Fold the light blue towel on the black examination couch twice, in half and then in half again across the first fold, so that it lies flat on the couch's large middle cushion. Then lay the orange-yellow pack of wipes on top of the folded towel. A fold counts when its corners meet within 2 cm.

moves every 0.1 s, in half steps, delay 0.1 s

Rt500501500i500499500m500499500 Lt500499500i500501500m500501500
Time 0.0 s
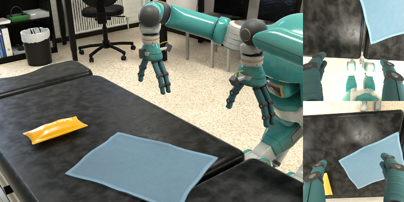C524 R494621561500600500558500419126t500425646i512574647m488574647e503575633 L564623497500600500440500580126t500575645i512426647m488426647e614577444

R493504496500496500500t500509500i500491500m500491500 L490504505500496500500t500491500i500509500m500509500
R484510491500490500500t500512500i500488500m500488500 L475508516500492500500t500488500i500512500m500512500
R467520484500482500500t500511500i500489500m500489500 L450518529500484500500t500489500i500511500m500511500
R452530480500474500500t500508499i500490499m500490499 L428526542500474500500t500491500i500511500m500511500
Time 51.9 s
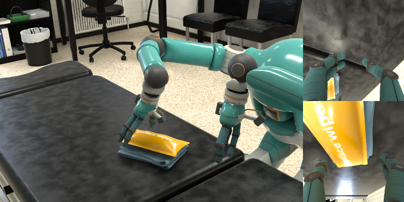C524 R481651535471592524434499425126t500426647i512573646m488574647e495596594 L541637465482598492455484412039t500529646i512473647m488473647e615601438

R513408485e516458480
R513410483e518460474
R513416483
R510436488
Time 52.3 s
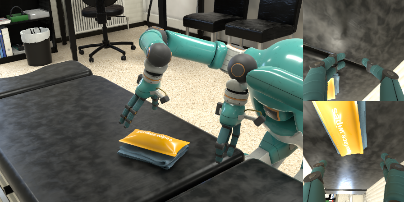C524 R484632532471593524434499425126t500425646i512574646m488574647e499588590 L541637465482598492455484412039t500529646i512473647m488473647e615601437

R506462493
R501484496
hold
R500500500
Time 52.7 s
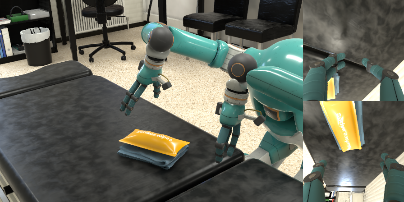C524 R485625530471593524434499425126t500425646i512574646m488574647e500586589 L541637465482598492455484412039t500529646i512473647m488473647e615601437

R500500500
hold
hold
hold
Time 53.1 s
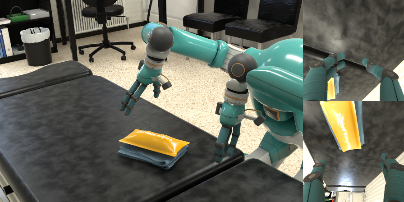C524 R485625530471593524434499425126t500425646i512574646m488574647e500586589 L541637465482598492455484412039t500529646i512473647m488473647e615601437

hold
hold
hold
hold
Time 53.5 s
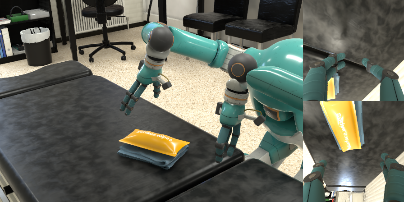C524 R485625530471593524434499425126t500425646i512574646m488574647e500586589 L541637465482598492455484412039t500529646i512473647m488473647e615601437

done
